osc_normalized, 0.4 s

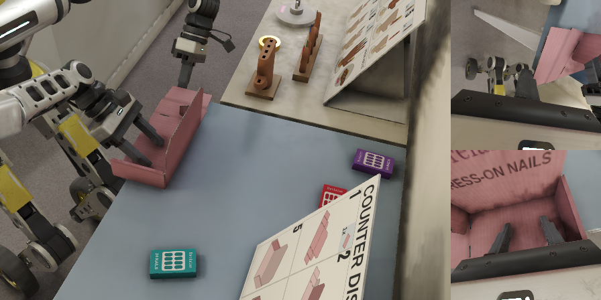R 414 43 17, 67 22 -71, 31 -95 0, 56. L 319 257 -7, 11 -58 -81, 24 -77 59, 0. Base. Camera 922 -432 753, -38 57 -73, 81 58 3

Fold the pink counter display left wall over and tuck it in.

[0.000, 0.000, 0.000, 0.000, 0.000, 0.000, -0.02, 0.002, -0.011, 0.073, 0.031, 0.017, 0.000, 1.00, 0.000, 0.000, 0.000]
